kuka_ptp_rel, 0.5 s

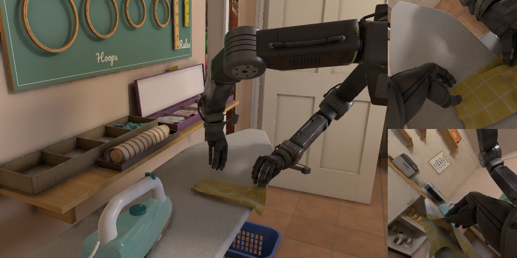R joints 33 20 -88 83 16 20 15, 351 159 919, 18 76 -62, 5 62 78, 0, tips 13 37 105, 20 41 105, 6 40 106, -11 38 103, -23 40 92. L joints 88 22 -125 76 105 -53 -35, 505 138 935, -12 52 -85, -6 85 53, 28, tips 12 -19 104, 18 -60 105, 3 -59 106, -11 -60 102, -23 -62 92. Torso joints 868. Base. Camera 79 1016 1366, 48 -82 -30, -86 -50 0

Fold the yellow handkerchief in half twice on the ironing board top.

R: PTP_REL {A1 6.31, A2 1.27, A3 -3.54, A4 8.20, A5 0.01, A6 -14.88, A7 1.91}
L: GRIP(28.1)
